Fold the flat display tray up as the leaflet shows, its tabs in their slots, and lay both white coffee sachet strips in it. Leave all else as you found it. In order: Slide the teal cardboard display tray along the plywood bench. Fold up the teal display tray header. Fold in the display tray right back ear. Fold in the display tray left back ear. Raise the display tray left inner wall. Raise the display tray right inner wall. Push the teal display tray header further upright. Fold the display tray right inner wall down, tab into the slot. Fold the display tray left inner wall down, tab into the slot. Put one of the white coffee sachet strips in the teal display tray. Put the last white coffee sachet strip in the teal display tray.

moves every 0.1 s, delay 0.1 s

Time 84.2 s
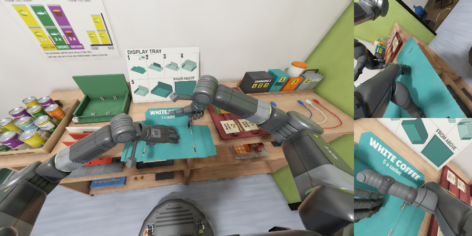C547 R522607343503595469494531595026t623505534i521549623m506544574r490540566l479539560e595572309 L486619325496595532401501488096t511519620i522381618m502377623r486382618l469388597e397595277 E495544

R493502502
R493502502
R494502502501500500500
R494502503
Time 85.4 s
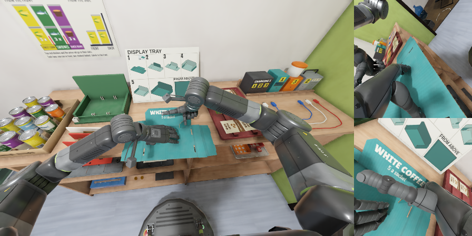C547 R515609345503596472494528596027t623505534i521549623m506544574r490540566l479539560e589574312 L486619325497595532401501488096t511519620i522381618m502377623r486382618l469388597e397595277 E495544

R496502504501500500500
R495502504
R495502504
R495503503
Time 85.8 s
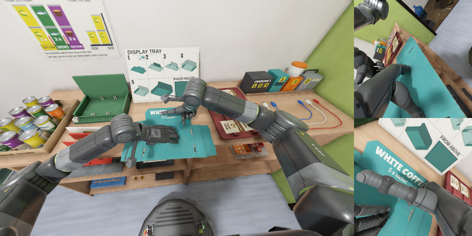C547 R514610347503596473494528596027t623505534i521549623m506544574r490540566l479539560e588574312 L486619325497595532401501488096t511519620i522381618m502377623r486382618l469388597e397595277 E495544

R496503504501500500500
R496503504
hold
hold
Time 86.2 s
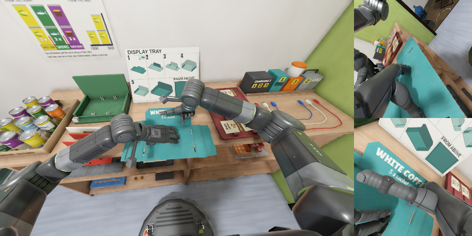C547 R512611348503596473494527596027t623505534i521549623m506544574r490540566l479539560e586574312 L486619325497595532401501488096t511519620i522381618m502377623r486382618l469388597e397595277 E495544

hold
R504494500501498500500 L496505501
R509489498501496500500 L496498501498499502500
R512485498501495501500 L495492502498498502500
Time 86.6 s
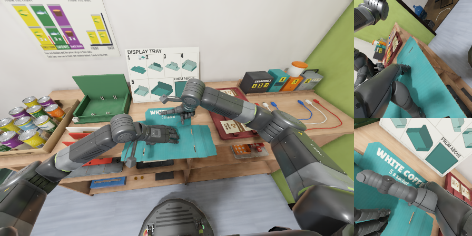C547 R515609347504597474491526596027t623505534i521549623m506544574r490540566l479539560e588574312 L485618325495595531401499487096t513516621i522383619m503380624r486382618l469388597e397594277 E495544

R511484496501495501500 L493489501498496501500t501498501m503498497
R509483496503493501500 L490486501497493501500t501499501
R507482494504491501500 L487486501497492501500m501495497
R504485496503491500500 L488489501497493501500m499498500
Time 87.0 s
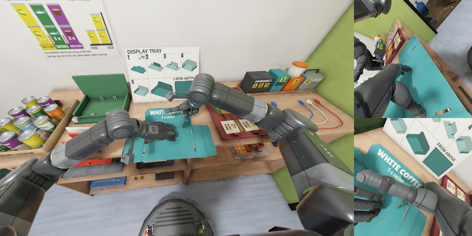C549 R511609340504597478482522596027t623505534i521549623m506544574r490540566l479539560e587577304 L475619319492596527402498479096t515514622i522385620m505377621r486382618l469388597e389597271 E495544

L493495500498496500500
R500498499500498500500 L498498500499498500500
R500500499
hold
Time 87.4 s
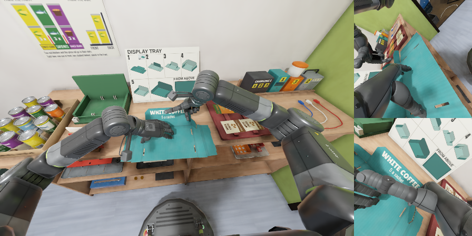C548 R518601346505598479478521595027t623505534i521549623m506544574r490540566l479539560e595570309 L480613325491596525403497476096t515514622i522385620m504376622r486382618l469388597e395591277 E495544

hold
hold
R500500498500502500500 L503494498501501499500
R500499498 L505489497502502498500
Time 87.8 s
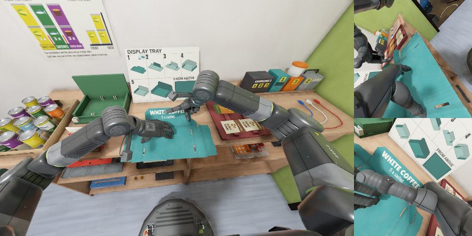C548 R518601345505598479479522595027t623505534i521549623m506544574r490540566l479539560e594570309 L481611325492596526403498477096t515514622i522385620m504376622r486382618l469388597e396591277 E495544

R500493497501498500500 L500487498501499499500
R501486496503492501500 L492488499498495500500
R502482496504488501500 L486489501496491501500
R501483495504487501500 L485489503496491500500
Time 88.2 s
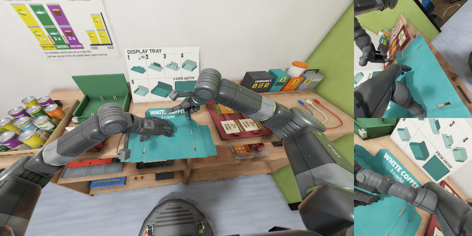C548 R519597344506598482471518594027t623505533i521549623m506544574r490540566l479539560e596569309 L478608325491597524404498471096t515514622i522385620m504376622r486382618l469388597e394589278 E495544

R500487493504487501500 L484490503496490500500
R500491491504487502500 L485490502496491500500
R499495490503487502500 L485490502496491501500
R499496489503487502500 L486489503496491501500
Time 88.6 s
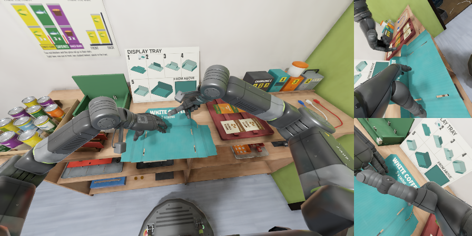C548 R519594342506599489455513588027t623505533i521549623m506544574r490540566l479539560e600568307 L472604326488598517408496460096t515514622i522385620m504376622r486382618l469388597e392586277 E495544

R498496489502487502500 L485489503496490501500
R498496490503487502500 L485488503496490500500
R499496490503487502500 L484489502496491501500
R499496489503487502500 L485489502496492501500
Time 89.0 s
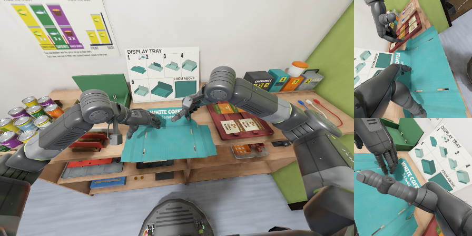C548 R518592338505600494438508578027t623505533i521549623m506544574r490540566l479539560e603569305 L465599327485598509415492448096t515514622i522385620m504376622r486382618l469388597e390583277 E495544

L490492501497494500500
R500498496500497500500 L496496500499497500500
hold
hold
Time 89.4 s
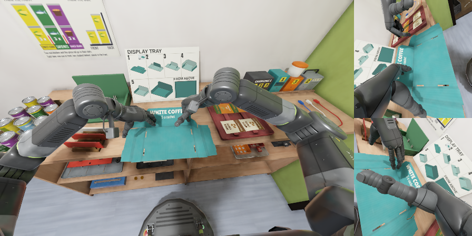C548 R517592337505600495434507575027t623505533i521549623m506544574r490540566l479539560e604569304 L463598328485599507417491444096t515514622i522385620m504376622r486382618l469388597e389582278 E495544

hold
R500499499
hold
R500499498 L501500499
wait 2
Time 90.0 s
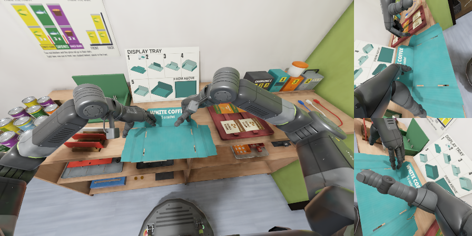C548 R518592336505600495434507575027t623504533i521549623m506544574r490540566l479539560e604569304 L464598328485599507417491444096t515514622i522385620m504376622r486382618l469388597e390582278 E495544

R501499499
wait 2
Rt499498504i500503501l501500500
Rt490488531i500517505
Rt469481558i498536505
Rt441481570i498547501
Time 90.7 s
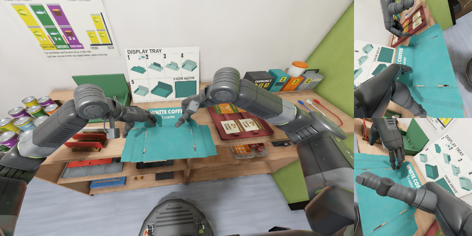C548 R518592336505600495434507575047t613493564i521566628m506544574r490540566l479539560e604569304 L464598328485599507417491444096t515514622i522385620m504376622r486382618l469388597e390582278 E495544

Rt415492559i495540496
Rt427502534i495523495
hold
hold
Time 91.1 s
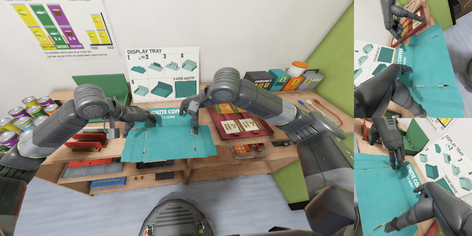C548 R518592336505600495434507575075t530484622i516604624m506544574r490540566l479539560e604569304 L464598328485599507417491444096t515514622i522385620m504376622r486382618l469388597e390582278 E495544

Rt490502501
Lm500502500
Li498502501m500520503r500508503l500502501
Lt500499500i496506502m500554495r501542502l502518509
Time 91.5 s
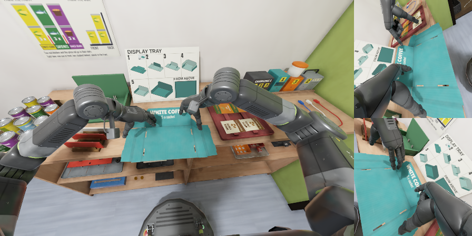C548 R518592336505600495434507575072t516488623i515605624m506544574r490540566l479539560e604569304 L464598328485599507417491444096t515514622i522385620m504378622r486382618l469389597e390582278 E495544

Lt500498501i494508503m501573466r502571478l508556503
Li495507503m502555454r503565451l510569475
Lm502526460r499534449l507551456
Lm501505482r500508472l502517462
